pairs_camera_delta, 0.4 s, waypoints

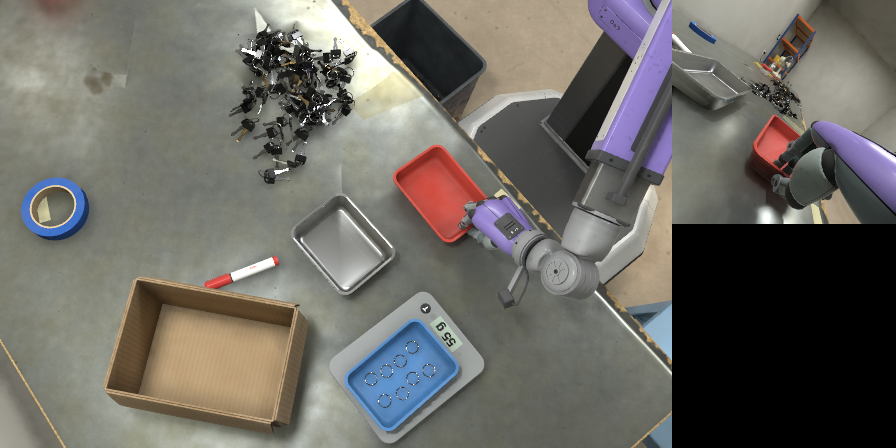R 237 5 1229, -20 5 98, -56 -83 -7, 3, tips 15 38 122, 24 56 121, 6 56 123, -8 31 79, -18 32 70. Camera 1196, 1 -32 -95

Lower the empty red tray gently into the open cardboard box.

grip=-3 thumb thumb_x=+1 thumb_y=+12 thumb_z=-5 index index_x=-1 index_y=-5 index_z=-1 middle middle_x=+0 middle_y=-6 middle_z=-3 ring ring_x=+0 ring_y=-1 ring_z=-4 little little_x=+2 little_y=-1 little_z=-4
